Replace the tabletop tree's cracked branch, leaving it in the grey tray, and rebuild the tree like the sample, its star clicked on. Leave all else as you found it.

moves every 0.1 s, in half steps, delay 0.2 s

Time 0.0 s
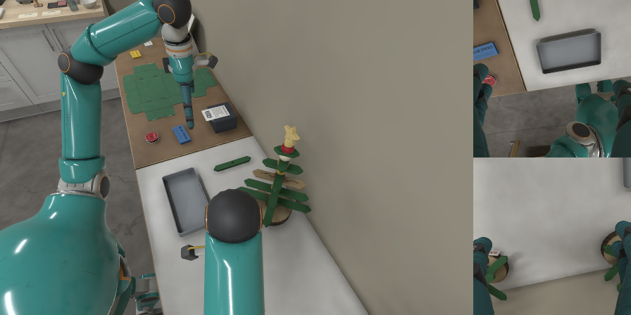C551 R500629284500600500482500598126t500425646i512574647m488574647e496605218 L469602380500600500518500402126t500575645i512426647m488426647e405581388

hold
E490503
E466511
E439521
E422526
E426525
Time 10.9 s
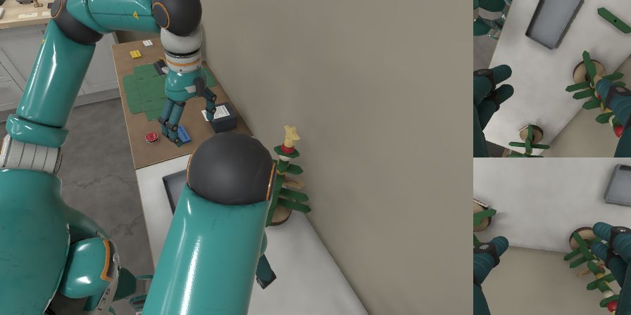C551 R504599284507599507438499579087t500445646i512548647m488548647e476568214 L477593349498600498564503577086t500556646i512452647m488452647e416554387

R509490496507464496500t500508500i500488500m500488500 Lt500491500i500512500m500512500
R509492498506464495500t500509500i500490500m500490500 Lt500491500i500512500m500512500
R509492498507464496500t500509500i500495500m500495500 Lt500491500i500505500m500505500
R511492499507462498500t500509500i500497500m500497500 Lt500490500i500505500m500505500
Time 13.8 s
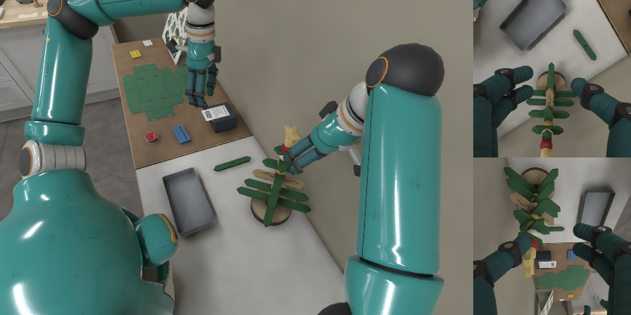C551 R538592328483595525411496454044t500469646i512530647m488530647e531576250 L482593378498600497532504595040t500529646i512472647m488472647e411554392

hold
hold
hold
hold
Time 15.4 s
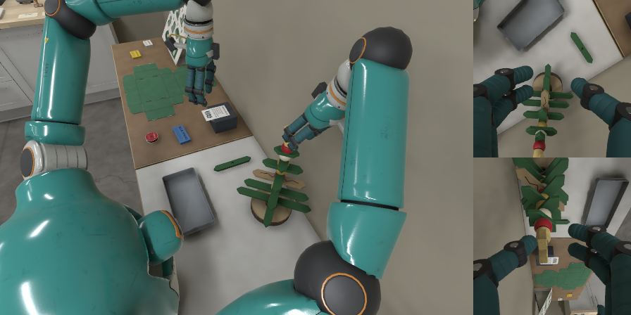C551 R538596345482595525412496452031t500476645i512524646m488524646e530576266 L480593379499600497530504595040t500529646i512472647m488472647e410554393

hold
hold
L500500500
hold
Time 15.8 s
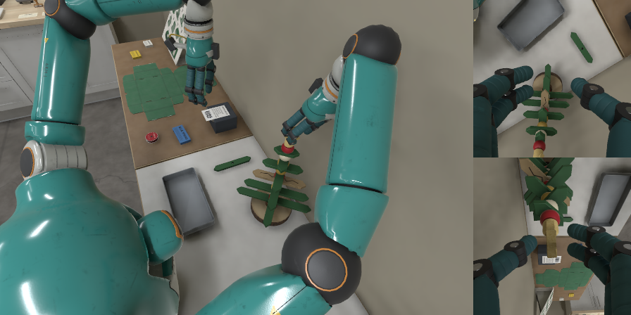C551 R539597349483595525412497452032t500475646i512524646m488524646e527577273 L480593379499600497530503595040t500529646i512472647m488472647e410554393

hold
R494514513
R487526526t500505500i500496500m500496500
R486526527t500506500i500495500m500495500
R488520521500498500500t500506500
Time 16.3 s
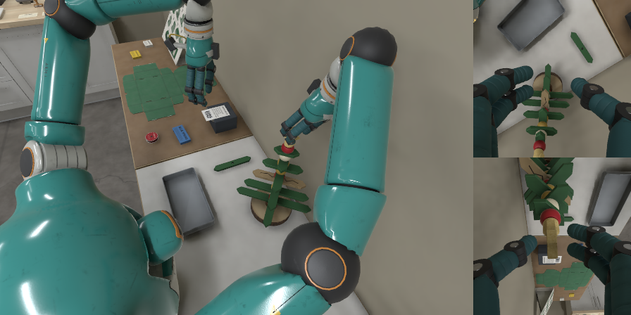C551 R538599351483595526412497452032t500475646i512524647m488524647e527577273 L480593379499600497530503595040t500529646i512472647m488472647e410554393

R494512511t500506500i500495500m500495500
Rt500506500i500495500m500495500
R500500500t500506500i500495500m500495500
Rt500506500i500495500m500495500
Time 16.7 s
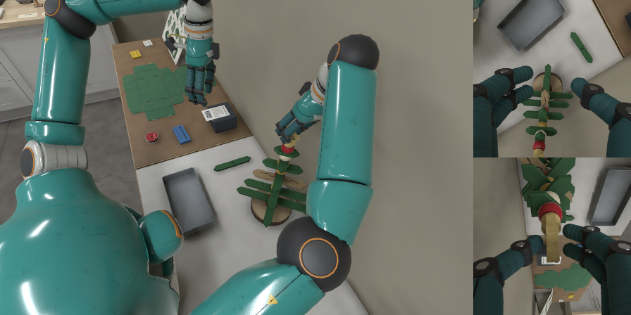C551 R536603355483595525413497451019t500483646i512518647m488518647e527579276 L480593379499600497530504595040t500529646i512472647m488472647e410554393

Rt500506500i500495500m500495500
Rt500500499i500495500m500495500
Rt500502499i500499500m500499500
Rt500510495i500494497m500494497
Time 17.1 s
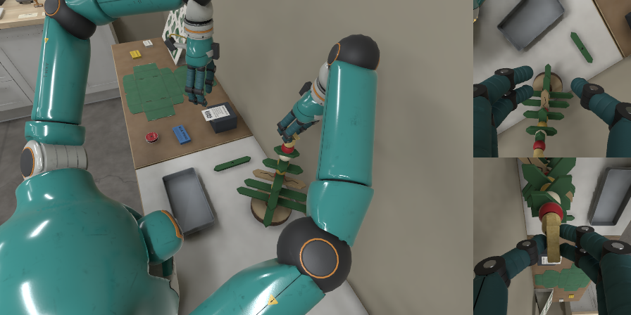C551 R536602355483595526413497452009t500487646i512514647m488513647e527579276 L480593379499600497530503595040t500529646i512472647m488472647e410554393

Rt500519492i500489495m500489495
Rt500524488i500484493m500485493
hold
Rt500521489
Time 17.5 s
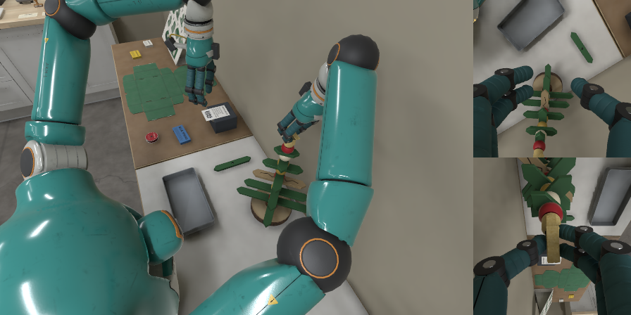C551 R536603355483595525413497451006t500489645i512512646m488512646e527580276 L481593379499600497530504595040t500529646i512472647m488472647e410554393

Rm500485493
Ri500484493
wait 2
R500494500
R500490500
R498484499
R498484499
R500492500
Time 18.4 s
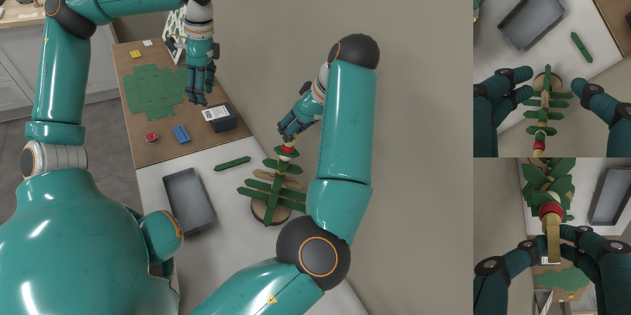C551 R536602355483595525413497451006t500489645i512512646m488512646e526579276 L481593379499600497530504595040t500529646i512472647m488472647e410554393

hold
hold
hold
R500488500 L517506491
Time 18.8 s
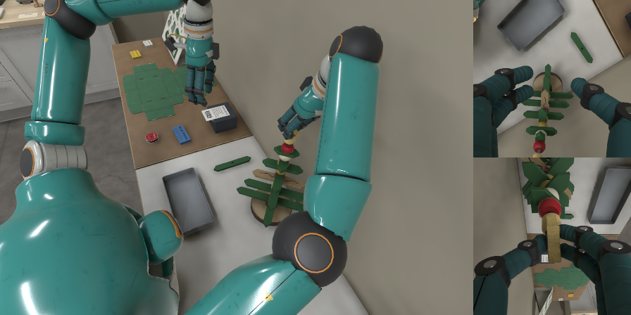C551 R536600355483595525413497451006t500489645i512512646m488512646e525578277 L480593379499600497530504595040t500529646i512472647m488472647e410554393

R497480498 L538516481
R487492487 L561530471
R480512474e533508455 L578538465
R472536458e550520433 L587542461
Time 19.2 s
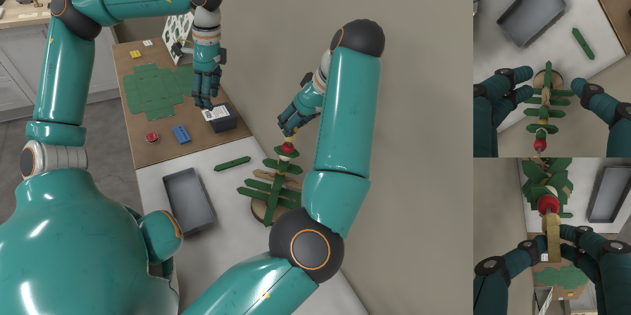C551 R535597355483595525413497451006t500489645i512512646m488512646e524576278 L486595377499600497530504595040t500529646i512472647m488472647e414554392

R464554446 L588540460
R462568445 L588540460
R464576446 L588542460501498498500
R468582447 L588544460
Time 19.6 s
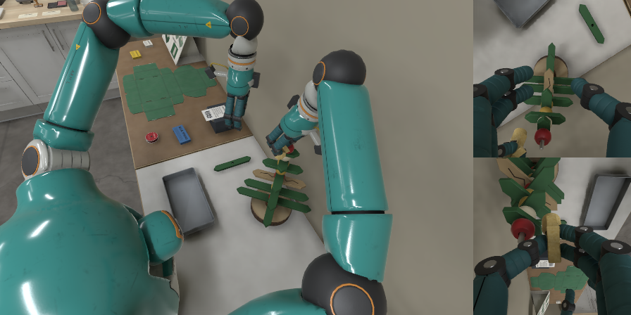C551 R528606345483595526413498452006t500489645i512512646m488512646e534581264 L505605368498600497530504595040t500529646i512472647m488472647e431555386

R471584449e527544440 L584542462
R472584452e521540445 L566532471
R472586452499498502500e516542447 L545520482
R472590452e514544450 L523510493
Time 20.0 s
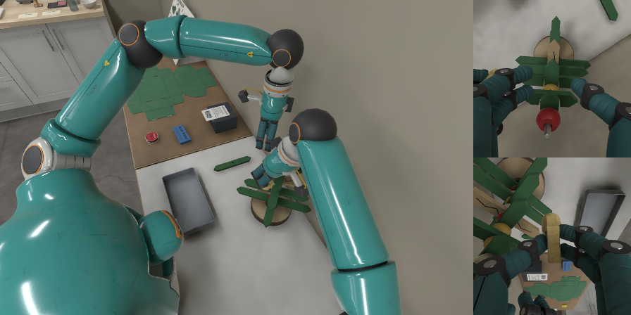C551 R521624334483595526413498452006t500489645i512512646m488512646e541591250 L524614359498600497529503595040t500529646i512472647m488472647e450561377

R472590452
R473590453
R473588453500498500500
R475586455
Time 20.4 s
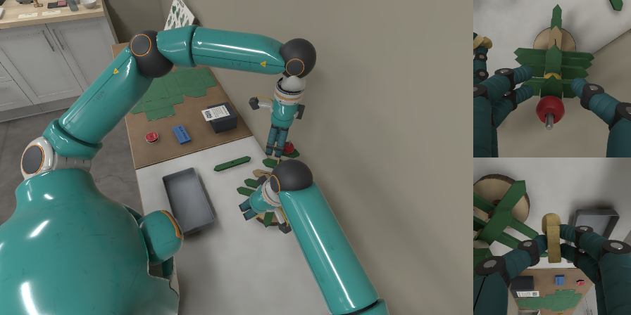C551 R515644323483595525413497451006t500489645i512512646m488512646e544601239 L528616358498600497529503596040t500529646i512472647m488472647e456564372

R475586455
R473586453
R472586455e496536463
R477582461
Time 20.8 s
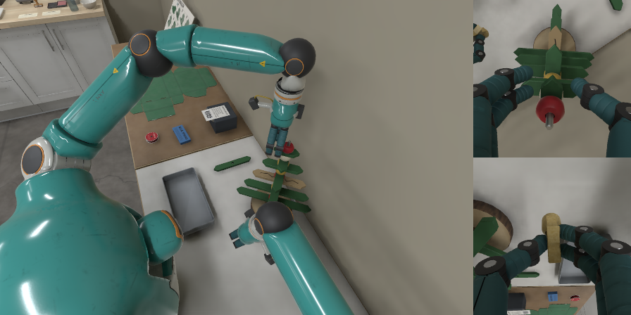C551 R509664313483595525413497450006t500489645i512512646m488512646e545611229 L528616358499600497530503595040t500529646i512472647m488472647e456564372

R482578471
R489566481
R496546492
R498524499
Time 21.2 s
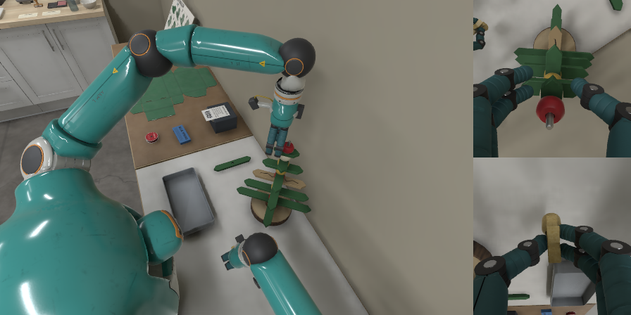C551 R504682305482595525413497450006t500489645i512512646m488512646e544620222 L528616358499600497529503596040t500529646i512472647m488472647e456564372

hold
hold
hold
Rt500520490i500483492m500484493
hold
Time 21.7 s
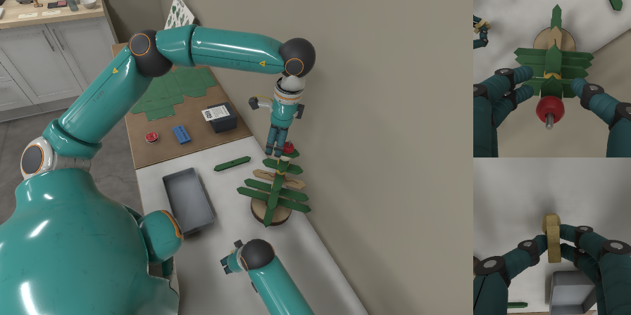C551 R503687304482595525413497450006t500489645i512512646m488512646e543624221 L528616358499600497530503596040t500529646i512472647m488472647e456564372

L500502500
hold
hold
hold
R502514501496500499500 L515506494
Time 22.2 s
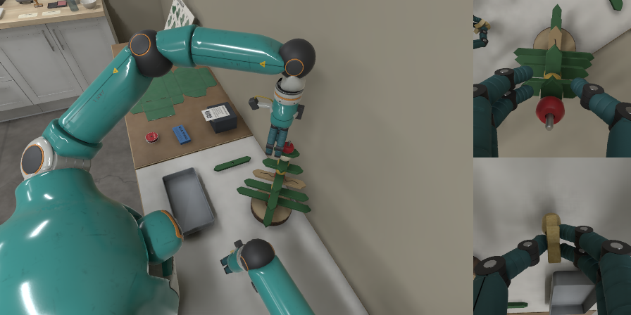C551 R503686305482595525413497450006t500489645i512512646m488512646e543624221 L528616358499600497530503595040t500529646i512472647m488472647e456564372

R502526501492502497500t500515493i500488495m500488495 L527512491t500495500i500505500m500505500
R502520501t500505498i500496498m500496498 L527514491
R502508501498500499500t500499500i500501500m500501500 L521510493t500494500i500505500m500505500
Rt500498500i500502500m500502500 L511504496t500494500i500505500m500505500
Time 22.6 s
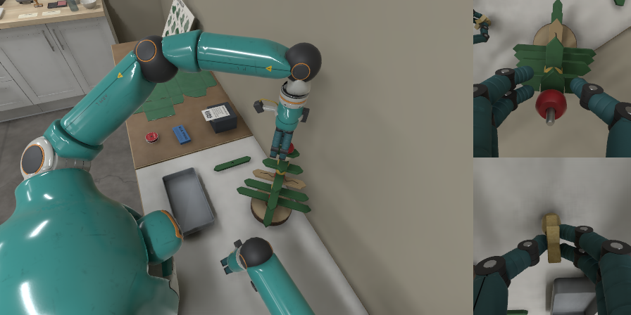C551 R504690305484596522413497451006t500489645i512513646m488512646e543625223 L532618356498600497530503595036t500527646i512474647m488474647e459566370

Rt500497500i500503500m500503500 Lt500494500i500505500m500505500
Rt500496500i500504500m500504500 Lt500494500i500505500m500505500
R500498500t500486500i500512500m500512500 Lt500499500i500506500m500505500
R498482499i500510500m500510500 Lt500495498i500504499m500504499
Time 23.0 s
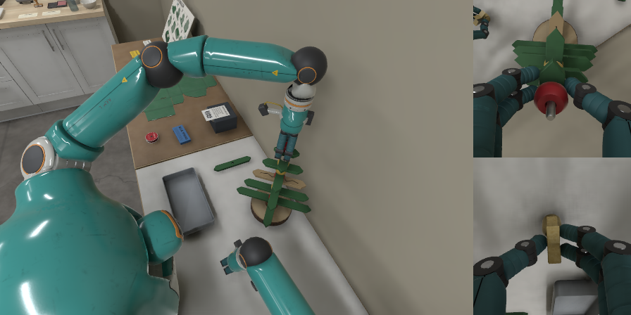C551 R504690305484596522413497451012t500486645i512515646m488515646e543626224 L534619356498600497529503596024t500521646i512479647m488479647e461567368

R501464498 Lt500487494i500509496m500509496
R501460498 Lt500478490i500514494m500514494
R500466500t500499500 Lt500478490i500516494m500516494
R500480500 Li500516494
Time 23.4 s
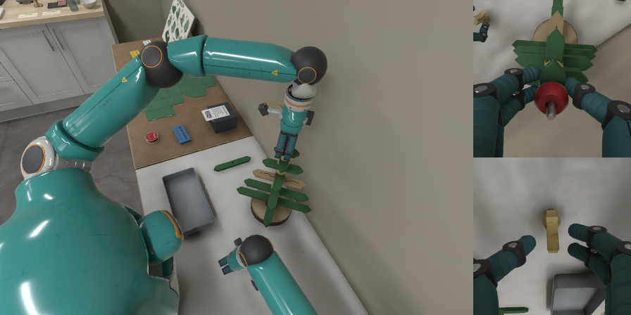C551 R504685305484596522413497451035t500473646i512525646m488525646e544623224 L534619356499600497530503595021t500519645i512481647m488481647e461567368

Lm500516494
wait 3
L500498500
L500484500
L503472500
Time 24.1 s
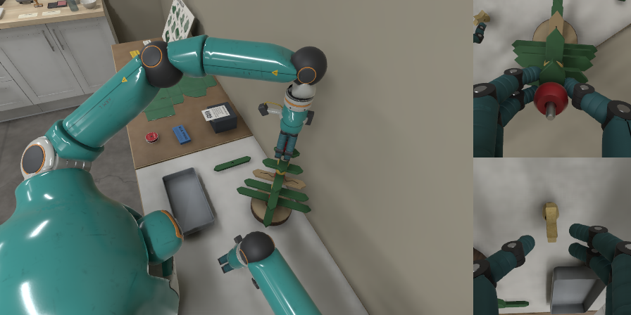C551 R504682305484596522413497451036t500473646i512526646m488526646e544621224 L534619356499600497529503596020t500519645i512481646m488481646e461567368

L501468498
L500470500
L500480500
hold
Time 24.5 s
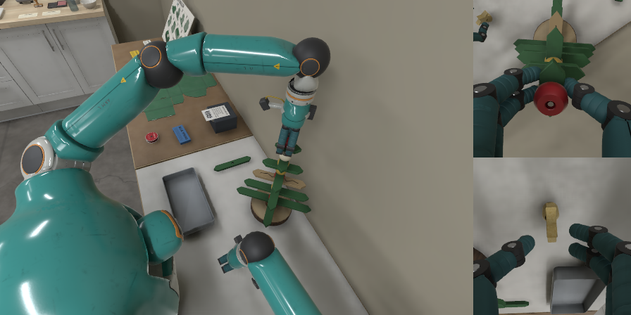C551 R504682305484596522413497451036t500473646i512526646m488526646e544621224 L534614356499600497530503595020t500519645i512481646m488481646e462566366

hold
R505482509498506499500t500498500i500502500m500502500 L500488500
R511462519497514498500 L500474500
R521440532492522497500m500502500 L500468500
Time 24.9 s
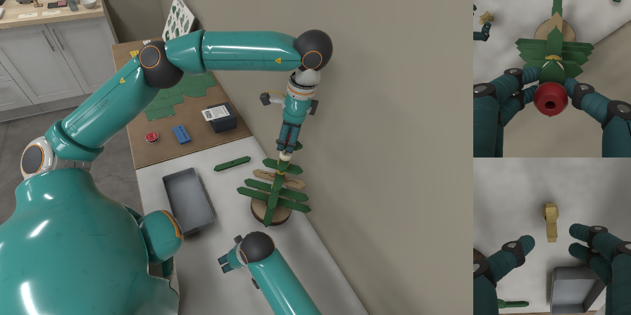C551 R504682305484596522413497451036t500473646i512526646m488526646e544621224 L534611356499600497529503596020t500519645i512481646m488481646e462566365

R528424542490528497500 L498472503
R533414549490532497500 L491480521500502500500
R537412550490534497500 L482494539500504500500
R539412551490534497500 L473516560500506500500
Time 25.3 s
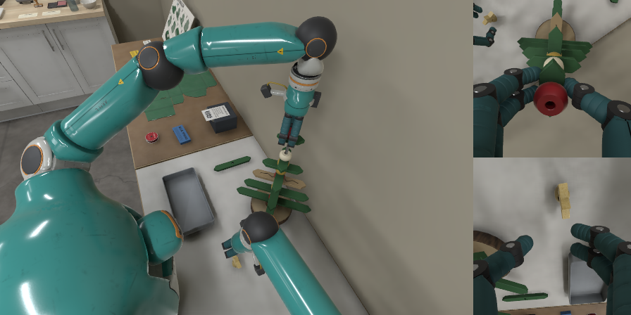C551 R508669311489598519406497465040t500471646i512528646m488527646e545613232 L534605356499600497530503595020t500519645i512481646m488481646e462565362

R538414552488534499500e489440560 L469538575500508500500
R539414554488534499500 L472556572497508500500
R544414555488534499500 L479566560497506500500e472516552
R544418555488534499500 L484570546500506500500
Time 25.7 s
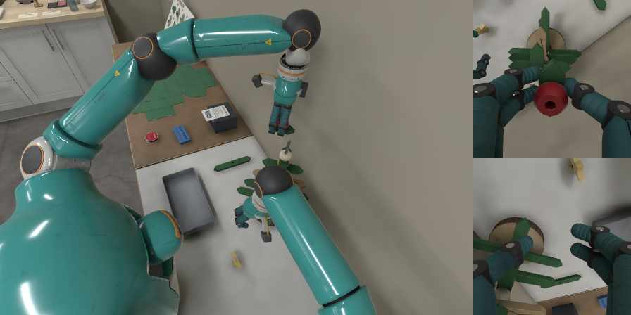C551 R517650322495599513400496491040t500471646i512528646m488528646e544601244 L529608368499600497534503594020t500519645i512481646m488481646e457565372

R542418553490534500500 L489570537500508500500
R538430552492530501500 L494570531500506500500
R533444552492524501500 L493572528500506500500
R525472545496516499500 L493572525500506500500
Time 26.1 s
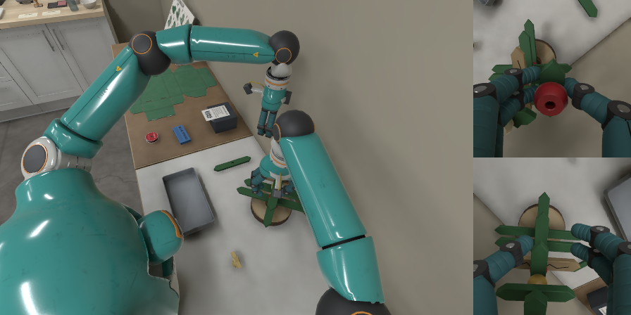C551 R526631334497600505402496518040t500471646i512528646m488528646e538590259 L525623379498600496539504592020t500519645i512481646m488481646e451569383

R517494536 L493572522500506500500
R510504520 L495570519500506500500
R505502507500500500500 L496570518500506500500
L496570515500506500500
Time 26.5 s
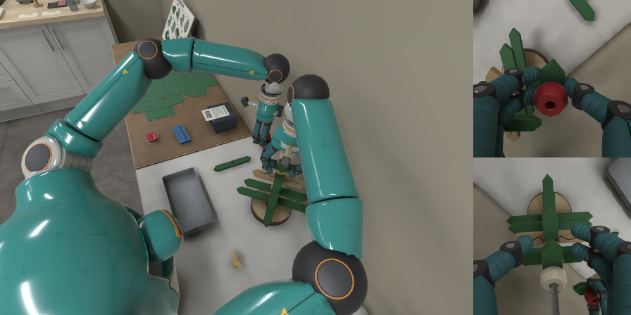C551 R532624344497600501405497530040t500471646i512528646m488528646e532586271 L524640385498600496543505590020t500519645i512481646m488481646e450576388

L496570512500506500500
L496572512500506500500
L497572510500506500500
L498572509500506500500e509530505
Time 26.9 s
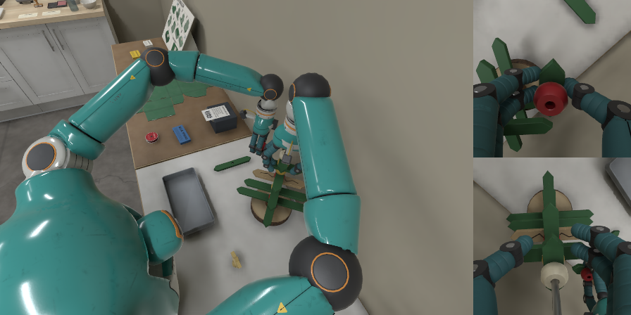C551 R533624345497600501405497530040t500471646i512528646m488528646e531586272 L523655388497600496547505588020t500519645i512481646m488481646e451583392

L498572509500506500500
L497570508500506500500
L497570508500506500500
L498570506500504500500
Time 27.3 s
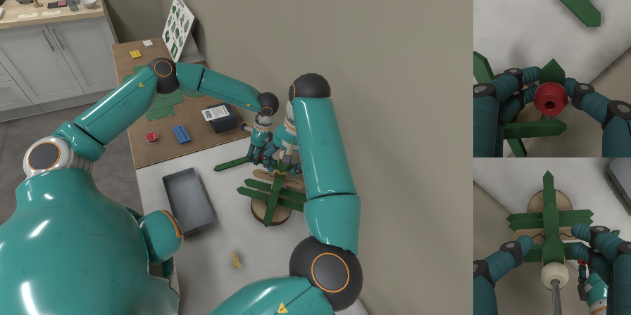C551 R533624345497600501405497530040t500471646i512528646m488528646e532586272 L522672391497600496551505586020t500519645i512481646m488481646e453591393

L500568503500502500500
L500558503500502500500
L499546502
L497524500
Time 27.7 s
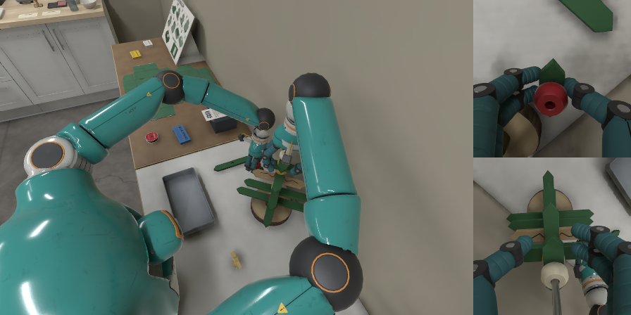C551 R533624345497600501405497530040t500471646i512528646m488528646e532586272 L522687392496600496554505584020t500519645i512481646m488481646e455600394

L500508500
L500500500
hold
Lt500480492i500517494
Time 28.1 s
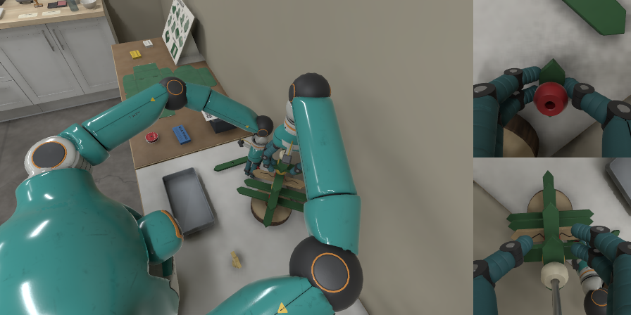C551 R533624345497600501405497530040t500471646i512528646m488528646e532586272 L521693392496600496555505584020t500519645i512481646m488481646e456604393

hold
hold
R499502502
hold
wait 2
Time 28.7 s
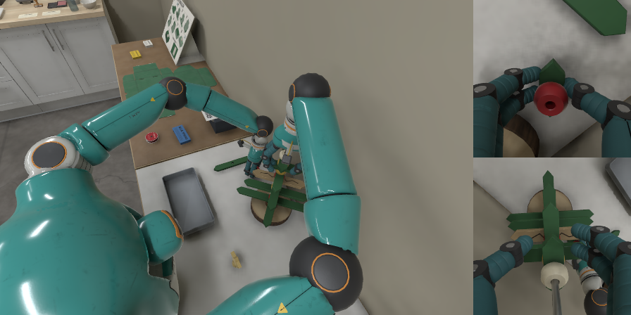C551 R533624345497600501405497530040t500471646i512528646m488528646e532586272 L521693392496600496555505584020t500519645i512481646m488481646e456604393

R506506515 L500512500
R511510529t500505500i500496500m500496500 L500522500t500485494i500513495m500512495
R508512532i500495500 L499518502t500495499i500504499m500504499
R506508525t500505500m500496500 L500506503t500501500i500499500m500499500
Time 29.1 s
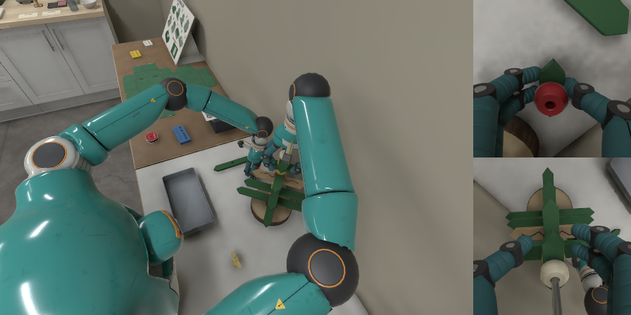C551 R533625347497600501405497530040t500471646i512528646m488528646e531586273 L521695392496600496555505584020t500519645i512481646m488481646e456604393

R503504512t500505500i500495500m500496500 L500502500t500502500i500498500m500498500
Rt500505500i500495500m500496500 Lt500503500i500497500m500497500
Rt500505500i500495500m500496500 Lt500504500i500496500m500496500
Rt500505500i500495500m500496500 L500500500t500514500i500488500m500488500
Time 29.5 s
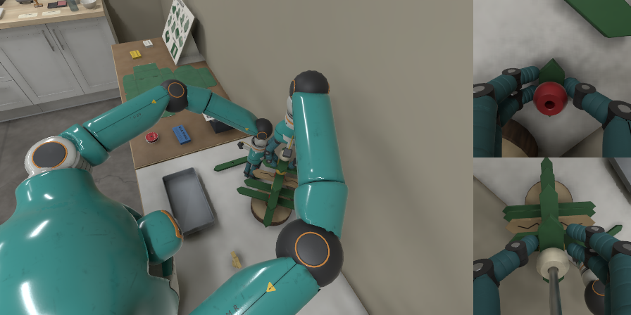C551 R534627351497600501405497530028t500477646i512522646m488523646e528587279 L521696392496600496555505584024t500520645i512479647m488479647e456606393

Rt500500499i500501500m500496500 L500484500t500518500
Rt500502499i500499499m500499500 L502468501t500519500i500491500m500491500
R500500500t500510496i500493497m500494498 L500460500t500507500
Rt500518493i500486495m500489496 L498464499t500499501
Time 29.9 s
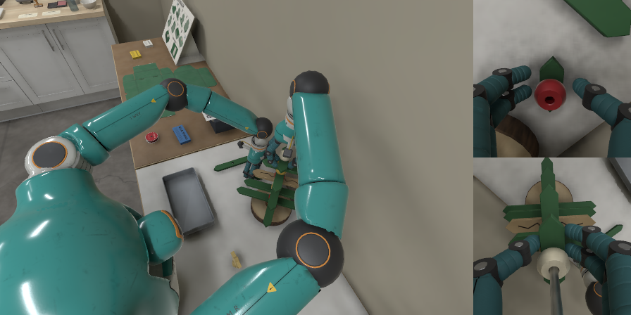C551 R535627351497600501405497530024t500479646i512520647m488520647e528587279 L521694392496600496555505584048t500534645i512469647m488469647e456605393

Rt500523490i500483494m500484494 L500478500
Rt500521491 Lt500497500
hold
Ri500483494
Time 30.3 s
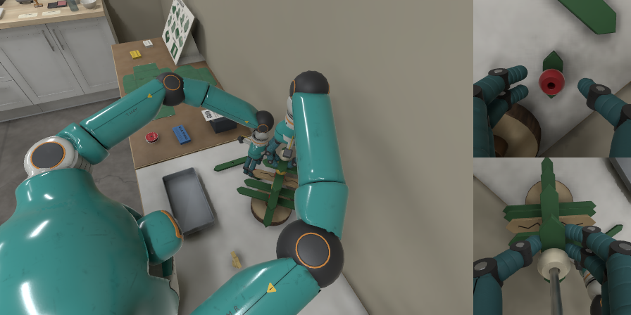C551 R535627351497600501405497530020t500482645i512519646m488519646e528587279 L521688392496600496555505584053t500536646i512466647m488466647e455601394

hold
R500498500
R500484500
R500466503
R499448502e480466510 L500498500
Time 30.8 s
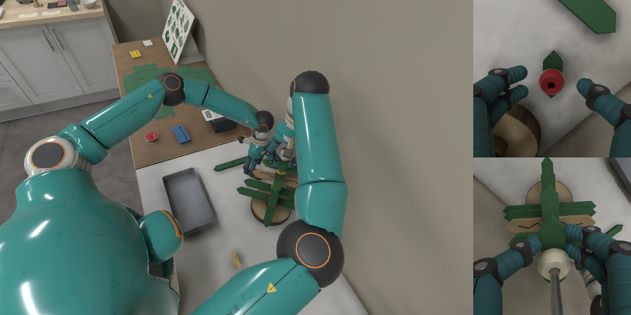C551 R535626351497600501405497530020t500482645i512519646m488519646e528587279 L521688392496600496555505584052t500535645i512466647m488466647e455601394

R499440502
R499446502
R499464502
R499482502
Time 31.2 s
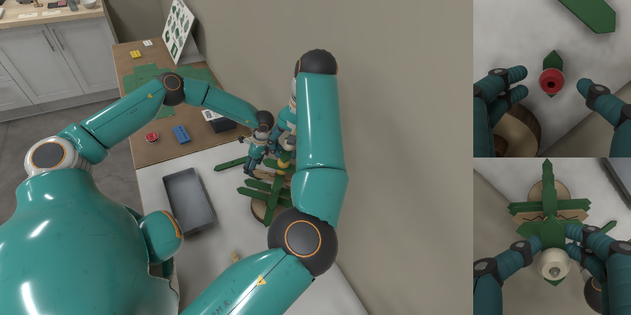C551 R535615351497600501405497530020t500482645i512519646m488519646e524581281 L521688392496600496555505584052t500535645i512466647m488466647e455600394

hold
hold
R500498500 L500498500t500499500i500501500m500501500
R500490500 L496482499500498500500t500495500i500505500m500505500
R500482500 L488462496500496500500
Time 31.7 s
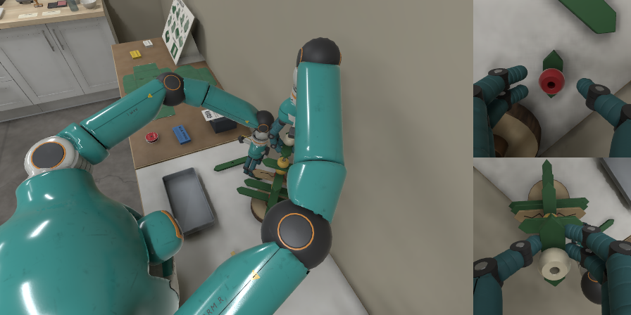C551 R535611352497600501405497530020t500482645i512519646m488519646e522579282 L521688392496600496555505584052t500535645i512466647m488466647e455601394

R497476500 L479436488500494500500t500495500i500505500m500505500
R497476500 L470420479500490500500i500503499
R500478500 L465414470500488500500t500490498i500508498m500508498e461428505
R500480497 L463416463500488500500t500499500i500501500m500501500
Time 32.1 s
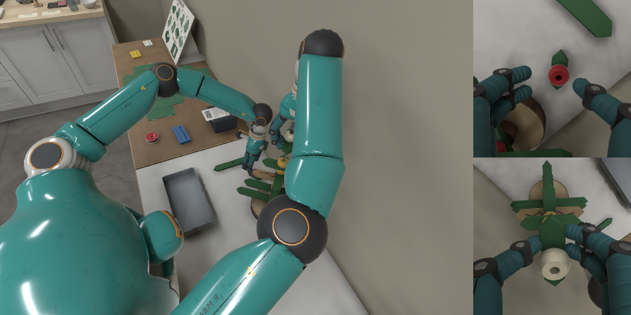C551 R534607351497600501405497530020t500482645i512519646m488519646e520577283 L518677390497600496551505586042t500530645i512471647m488471647e451594396

R498478480e506482479 L468414457500490500500m500499500
R495482461e528478451 L473416451500490500500i500497501
R492488435e547476417 L485418445500488500500
R486500415e550472392 L497420442500488500500
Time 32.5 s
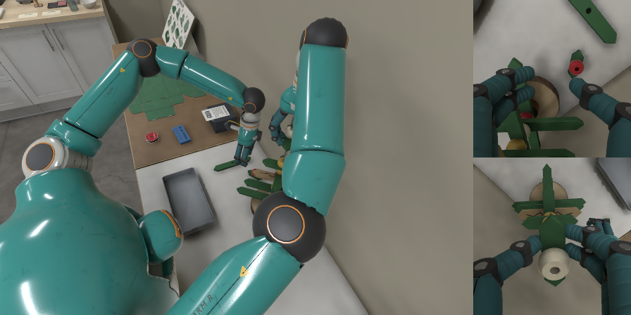C551 R534603349497600501405497530020t500482645i512519646m488519646e518574282 L510658382498600496544504590037t500528645i512473646m488473646e442579396

R485526409502500501500e546480386 L513422441502490501500
R484552416e543502394 L527424443500490500500
R488570427e540522414 L540438450499490502500
R493574441t500519492m500484494e534530430 L549454460500490500500
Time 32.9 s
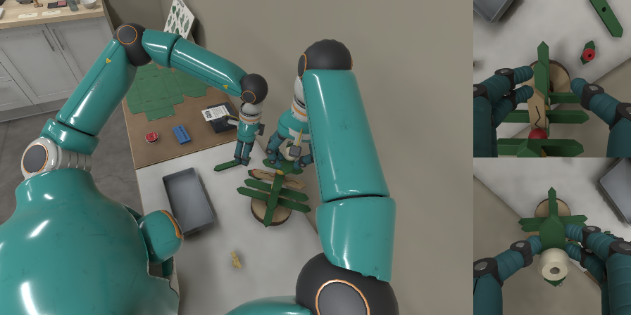C551 R531605331498600502405497530020t500482645i512519646m488519646e528568261 L511640369499600497536503593039t500529645i512472647m488472646e440568391

R493570451500500503500e526528441 L548474472
R493572457e521530450 L538496481500498500500
R494568462e519532456 L523502490
R496570463e520540462
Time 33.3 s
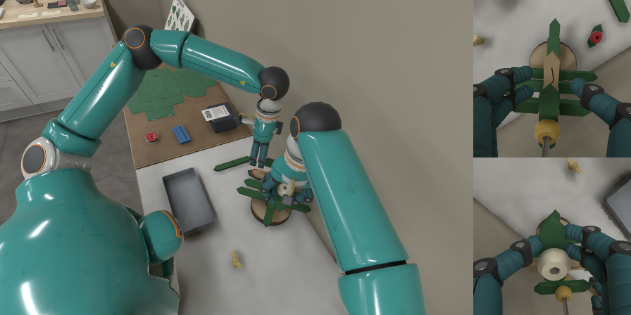C551 R529622318497600502405496530020t500482645i512519646m488519646e536574244 L521632361499600497530503595039t500529645i512472647m488472646e449565382

R499570466e518540464
R502568468502500501500e513532464
R502570468e510530467
R504570470e508530471
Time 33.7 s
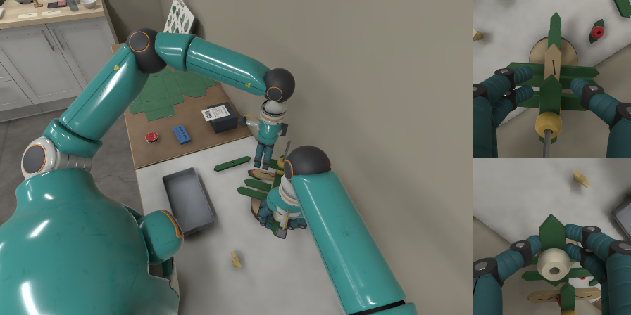C551 R528638310496600503405496530020t500482645i512519646m488519646e540582235 L523632360499600497530503595039t500529645i512472647m488472646e451566380

R504572472e507532472
R503572474e507532475
R503570474e506532477
R505570474e506532477
